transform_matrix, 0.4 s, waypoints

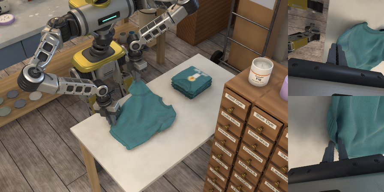R 348 -184 15, 16 10 -98, 83 53 19, 12. L 265 31 108, 5 0 -100, 100 1 5, 3. Base. Camera 1237 -656 1139, -58 43 -70, 62 79 -2
right matrix: -0.535 0.830 0.161 0.348 0.845 0.526 0.098 -0.184 -0.003 0.189 -0.982 0.015; gripper: 0.012
left matrix: -0.013 0.999 0.050 0.265 1.000 0.013 -0.002 0.031 -0.003 0.050 -0.999 0.108; gripper: 0.003
base: 0.000 0.000 0.000

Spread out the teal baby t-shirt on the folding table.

right matrix: -0.535 0.822 0.195 0.354 0.845 0.521 0.123 -0.180 0.000 0.230 -0.973 0.013; gripper: 0.006
left matrix: -0.012 0.999 0.050 0.266 1.000 0.012 -0.002 0.030 -0.003 0.050 -0.999 0.108; gripper: 0.000
